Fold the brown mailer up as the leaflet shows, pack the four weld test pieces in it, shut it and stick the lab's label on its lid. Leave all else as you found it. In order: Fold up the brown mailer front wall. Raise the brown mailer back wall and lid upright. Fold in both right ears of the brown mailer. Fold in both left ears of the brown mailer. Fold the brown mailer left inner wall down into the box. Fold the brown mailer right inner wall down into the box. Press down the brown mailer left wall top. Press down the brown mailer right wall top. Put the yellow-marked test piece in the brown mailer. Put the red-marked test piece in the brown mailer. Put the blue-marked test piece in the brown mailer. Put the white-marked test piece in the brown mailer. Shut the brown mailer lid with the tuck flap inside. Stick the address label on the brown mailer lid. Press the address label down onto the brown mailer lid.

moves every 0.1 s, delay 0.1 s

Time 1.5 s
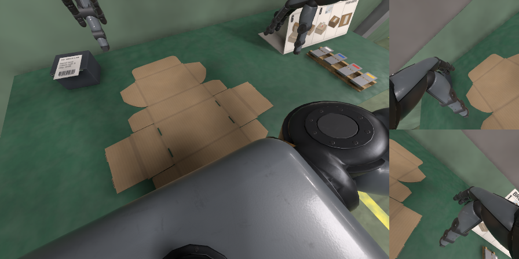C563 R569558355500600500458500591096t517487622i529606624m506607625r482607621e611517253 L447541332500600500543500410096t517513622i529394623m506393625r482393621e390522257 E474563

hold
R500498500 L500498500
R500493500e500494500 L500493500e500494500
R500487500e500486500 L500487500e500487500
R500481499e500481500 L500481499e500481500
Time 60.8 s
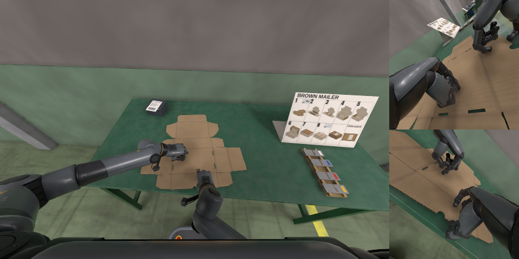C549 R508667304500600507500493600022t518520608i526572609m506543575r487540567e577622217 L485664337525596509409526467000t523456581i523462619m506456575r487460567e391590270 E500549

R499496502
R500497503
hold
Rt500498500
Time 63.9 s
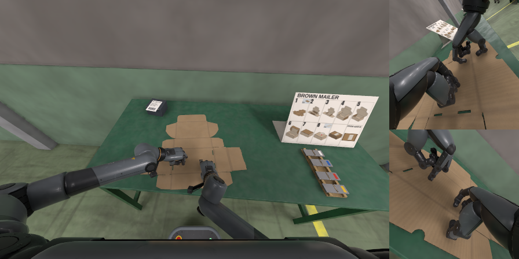C549 R513667317499599513497487599020t517521607i526572609m506543575r487540567e579622223 L484661329524597509409526467000t523456581i523453624m506456575r487460567e388589264 E500549

R500502494
R500503493t500497501
R501502492
R501502491
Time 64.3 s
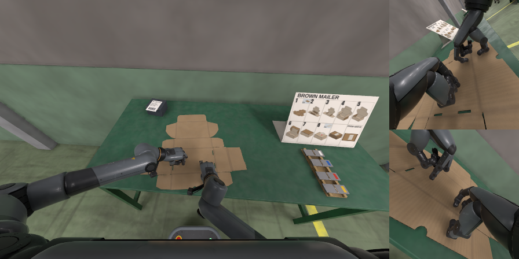C549 R513667315499599513497487599019t517522607i526572609m506543575r487540567e579622221 L484661329524597509409526467000t523456581i523453624m506456575r487460567e388589264 E500549

R501503491t500496501
R501503491t500496502
R500503491
R500503491
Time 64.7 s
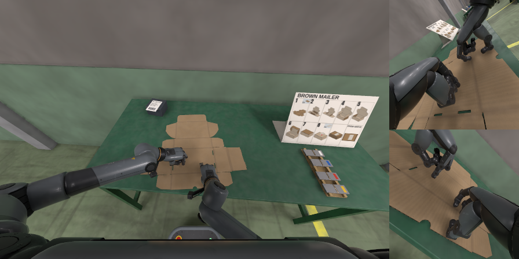C549 R513667311499599513497487599020t518521607i526572609m506543575r487540567e580621219 L484661329524597509409526467000t523456581i523453624m506456575r487460567e388589264 E500549

R501503491t500496502
R501503491
R501503491t499495502
R501503491
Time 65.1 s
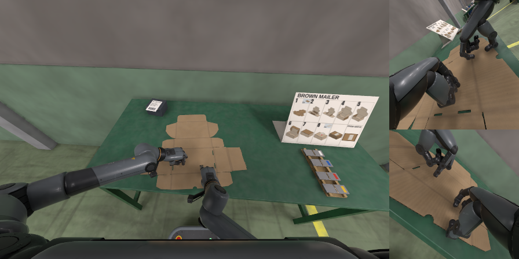C549 R513667308499599513497487599020t518521607i526572609m506543575r487540567e581620216 L484661329524597509409526467000t523456581i523453624m506456575r487460567e388589264 E500549

R501503491
R501503492
R501503494
R500503495
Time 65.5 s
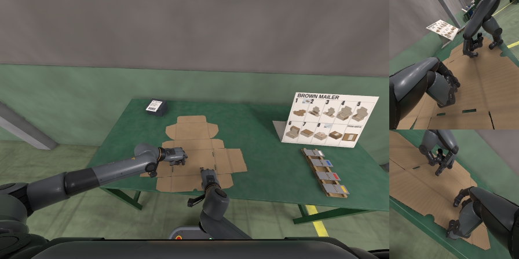C549 R513667305499599513497487599021t517521608i526572609m506543575r487540567e581619214 L484661329524597509409526467000t523456581i523453624m506456575r487460567e388589264 E500549

R500503496t499496501
hold
hold
R500496498t500493501i500503500 L503500503501501496500
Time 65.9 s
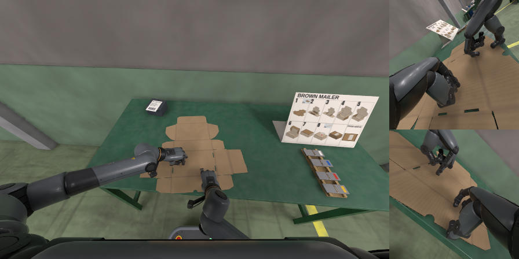C549 R513667304499599513497487599021t517520608i526572609m506543575r487540567e581619214 L484661329524597509409526467000t523456581i523453624m506456575r487460567e388589264 E500549

R500489497501500500500t500486504i501508504 L506500506502502493500
R502487492505499500500t500485510i501513511 L506500508503502492500
R504488486508499500500t500490513i501511514 L506500508503502492500
R505489481509500500500t500496510 L506500508503502492500e505503506
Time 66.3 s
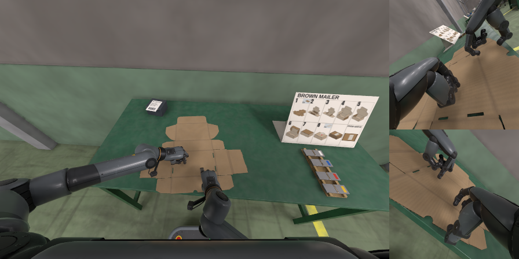C549 R514663302499598518496482598041t517506615i527583617m506543575r487540567e584617209 L487661331534593511412536470000t523456581i523453624m506456575r487460567e389587267 E500549

R504490480510500501500i500504505 L506500507503502492500
R503491480510499501500i500502501 L505501507502502494500e508514497
R503491482509499500500t500499500 L504503505501502495500
R502494489505500500500t500499500 L503503504501503495500
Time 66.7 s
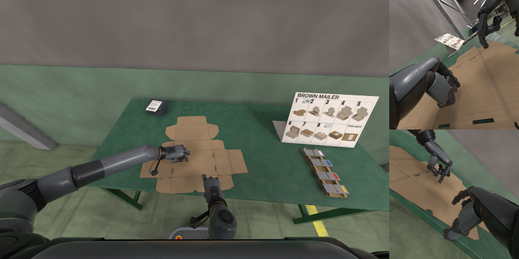C549 R515658294498595531496468595045t517505623i527589624m506543575r487540567e589611201 L489662335544589513415546474000t523456581i523453624m506456575r487460567e392593267 E500549

L503504503501503496500
L503504504502502496500
L503504504502502496500
L502503502
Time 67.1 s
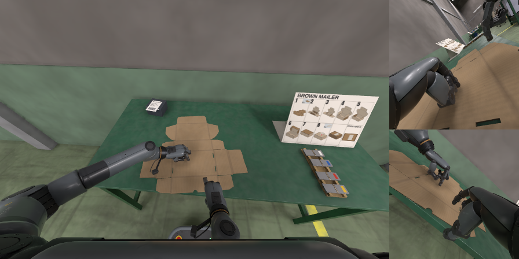C549 R516657292498594534496466594046t517504623i527589624m506543575r487540567e589610200 L491663336550585514417552478000t523456581i523453624m506456575r487460567e396599264 E500549

L501501500500500499500
L500500500
hold
hold
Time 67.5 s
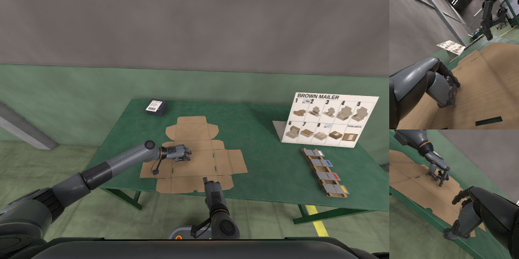C549 R516657292498594534496466594046t517504623i527589624m506543575r487540567e589610200 L491663337552585514418553479000t523456581i523453624m506456575r487460567e397600264 E500549

L500501500
L500503500
L500504500
L500503500
L500503499
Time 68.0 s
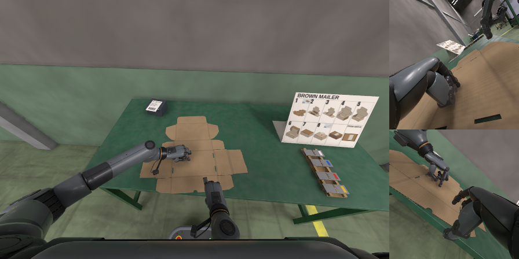C549 R516657292498594534496466594046t517504623i527589624m506543575r487540567e589610200 L491664337552585514418553479000t523456581i524453624m506456575r487460567e397601264 E500549

L500504499i500501500
hold
hold
L501503499i500502499
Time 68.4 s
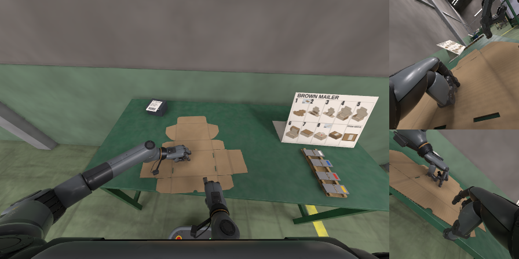C549 R516657293498594534496466594046t517504623i527589624m506543575r487540567e589610200 L491665337552584514418554479000t523456581i524452624m506456575r487460567e397601264 E500549

L501503498
L501503496
L501503494i500501500
L501503492
L500503491
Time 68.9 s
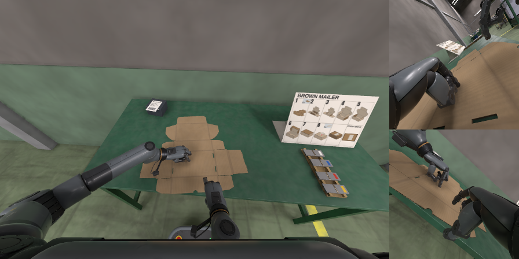C549 R516657292498594534496466594046t517504623i527589624m506543575r487540567e589610200 L492665335552584514418554479000t523456581i524452624m506456575r487460567e397601263 E500549

L500504491i500502499
L501504491
L501503491
L500504491i500501500
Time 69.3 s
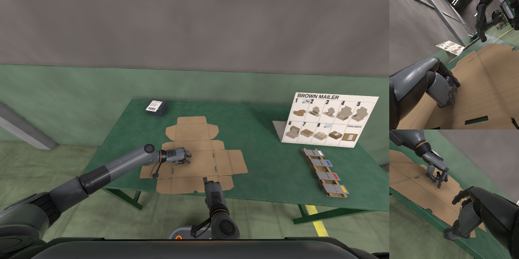C549 R516657292498594534496466594046t517504623i527589624m506543575r487540567e589610200 L492665332552584514418554479000t523456581i524452624m506456575r487460567e395601261 E500549

L500504491i500502499
L500504491
L500504492
L500503493
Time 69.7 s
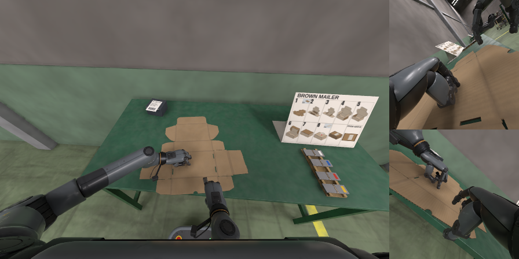C549 R516657292498594534496466594046t517504623i527589624m506543575r487540567e589610200 L492665330552584514418554479000t523456581i524452624m506456575r487460567e394600259 E500549

L500504494
L501504495
hold
hold
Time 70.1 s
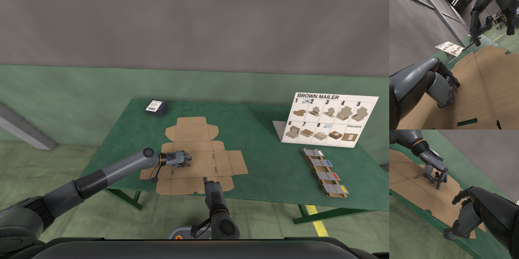C549 R516657292498594534496466594046t517504623i527589624m506543575r487540567e589610200 L492665328552584514418554479000t523456581i524452624m506456575r487460567e394600259 E500549

L500503498
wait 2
L500504498
L500506498
hold
L500507498
L500507497
